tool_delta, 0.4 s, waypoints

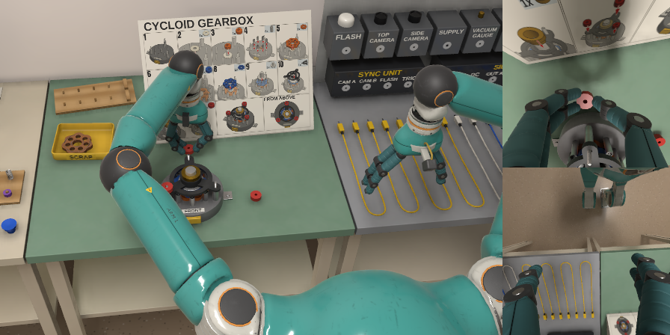R 333 875 817, 0 100 0, -99 0 -13, 126, tips 0 -75 146, 12 74 147, -12 74 147. L -110 1032 1057, -1 100 0, 100 1 -5, 15, tips 0 17 145, 12 -15 146, -12 -15 147. Base. Camera 1081, 3 72 69, 100 -4 0

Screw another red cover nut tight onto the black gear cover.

L499500464500500423485t500476488i500520491m500521491 B500500500
